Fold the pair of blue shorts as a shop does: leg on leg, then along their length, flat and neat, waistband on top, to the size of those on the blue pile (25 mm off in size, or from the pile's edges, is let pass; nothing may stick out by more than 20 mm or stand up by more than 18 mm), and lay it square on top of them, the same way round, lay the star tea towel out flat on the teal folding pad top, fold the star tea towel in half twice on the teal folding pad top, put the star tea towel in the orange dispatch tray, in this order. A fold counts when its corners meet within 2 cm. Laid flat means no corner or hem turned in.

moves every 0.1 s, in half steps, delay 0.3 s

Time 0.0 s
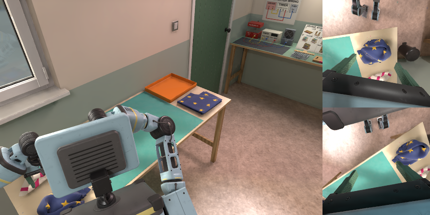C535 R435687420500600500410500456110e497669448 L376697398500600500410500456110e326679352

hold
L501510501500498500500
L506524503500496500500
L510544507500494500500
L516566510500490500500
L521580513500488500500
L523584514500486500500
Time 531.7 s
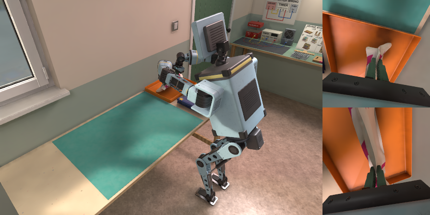C535 R530746716484598515428478566006e616693702 L501746685493597523429479567006e506678596

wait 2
R503502497499500499500 L503502497499500499500
R506506494499500496500 L507504496497500497500
R508510489496500493500 L510508490494500494500
R510512482491502492500 L511510486491500492500
R511512480491502492500 L513510484493500490500
R514512480493500490500 L514510486493500490500
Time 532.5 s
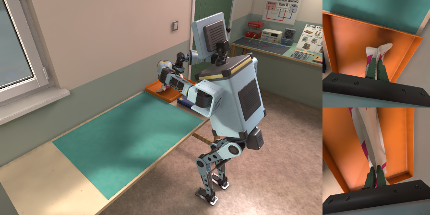C535 R530747715486598514428480567006e615693702 L502747684495597522428481567006e506679596

R514512480491500489500 L514510486493500490500
R515512481490500490500 L514512486493502490500
R514514483491500492500 L515512484493500490500
R514514483493500493500 L515512484493500490500
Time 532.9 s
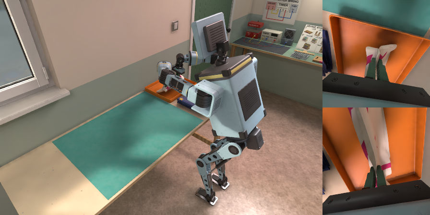C535 R533749711492599508428488568006e615694702 L504749681501598517427489568006e506681596

R510510487494500494500 L513510487496500493500
R507506493496500496500 L507508490497500494500
hold
hold
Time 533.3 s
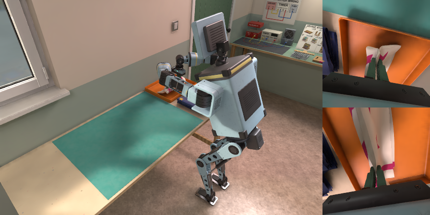C535 R536752708499600502427497569006e614696701 L508752678508599512427498568006e505683596

hold
hold
hold
hold
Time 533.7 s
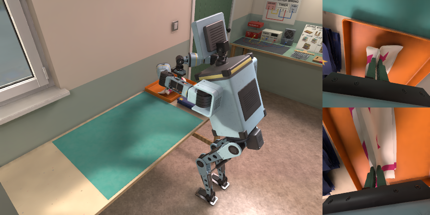C535 R537753707500600500427500569006e614696701 L509753677511599511427500568006e505684595

R499496501503500500500 L497500500501500501500
R496490504506500500500 L494498503503500503500
R492482509511500500500 L490494507504500507500
R489476511516500501500 L487492510507500510500
R487472513518500501500 L486492511509500511500
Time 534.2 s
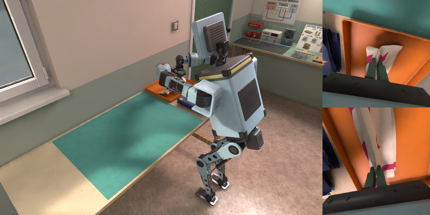C535 R537752707500600502427499569006e614696701 L508753677510599512427499568006e505684595

R487470516518502501500e490474499 L486492511510500510500e497484497
R485468519517502503500 L485490516513500510500
R486470520518502504500 L486486517514500508500
R487474521520502505500 L487488518516502507500
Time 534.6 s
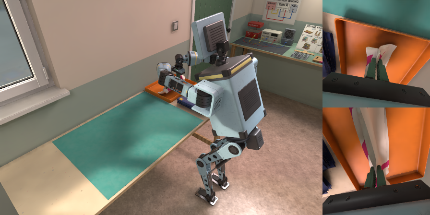C535 R534747709499599513427490568006e612693701 L506751679503599517427491568006e504682594

R486474523520502505500 L487488521517502508500
R487476524518502507500 L487488524517502508500
R487480524520502508500 L486488526517502508500
R488482527520502508500 L486488526518502510500
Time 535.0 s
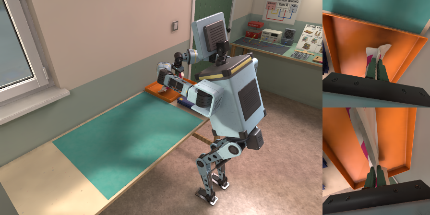C535 R531741714496596527429479567006e611688701 L503748683497596528429479567006e503679593

R486480526518502510500 L487490524518502510500
R490484521514502508500 L492494520514502508500
R497490514510502504500 L493498513509500506500
R500494508 L496498507506500503500
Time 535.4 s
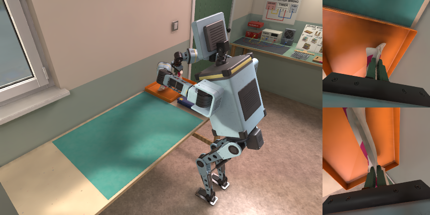C535 R528737719491591540432465564006e610686701 L500746689491591540432465564006e501678592

hold
hold
hold
hold
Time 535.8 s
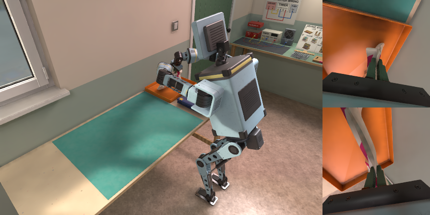C535 R527735721489589545433460563006e610685701 L499745691489588546433459562006e501678591

hold
hold
hold
hold
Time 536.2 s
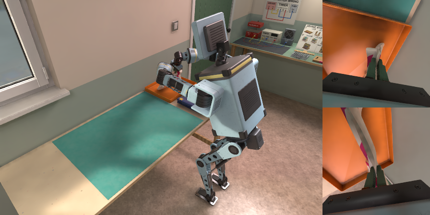C535 R527735721489589545433460563006e610685701 L499745691489588546433459562006e501678591

hold
hold
R503498503501500501500 L504500501499500501500
R507496507 L509498506
R514492511503500503500 L514492511500500503500e514490514
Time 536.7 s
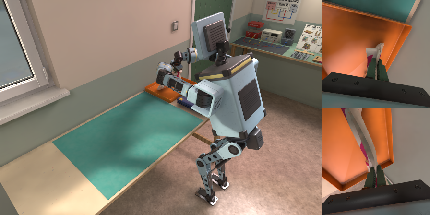C535 R527735721489589545433460563006e610685701 L499745691489588546433459562006e501678591

R518488513501498504500 L517488517501500504500
R521486515503498506500 L521486518503498506500
R520486517 L524488518501498504500
R520488517503500503500 L524490518501500504500
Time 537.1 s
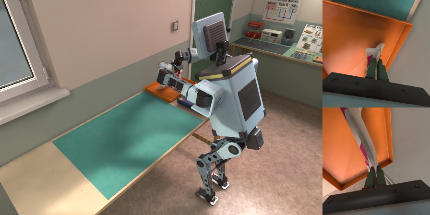C535 R529734723488588546434458562006e612685702 L501744693488588546434458562006e503677593

R520492517503500503500 L523492520501500504500
R523498517504502501500 L523498520503500503500
R524500515504502501500 L526500520504502501500
R526502517504500501500 L527504518504502501500
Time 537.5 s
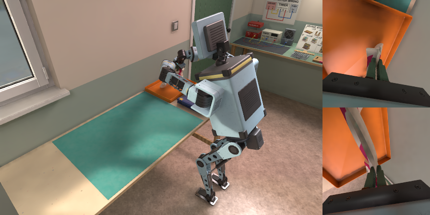C535 R533731726485587547435455561006e618684704 L505742697485587547435455561006e507676596

R526504517504500501500 L526504517504502501500
R526508514 L524508513
R526510508499500499500 L523512508500500497500e516502513
R521518501494500494500 L521518501494498494500
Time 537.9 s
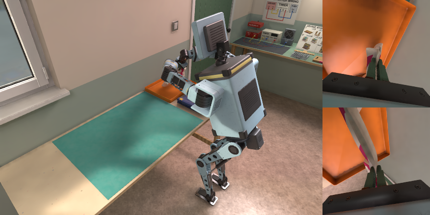C535 R538731730484585550436452560006e624684706 L511742701484586549436453561006e510677599

R518524496490500493500 L518520493490498493500
R517528491487498493500 L518522490487498493500
R517528489486498492500 L517524489487498493500
R517526489484498493500 L518520487486500492500
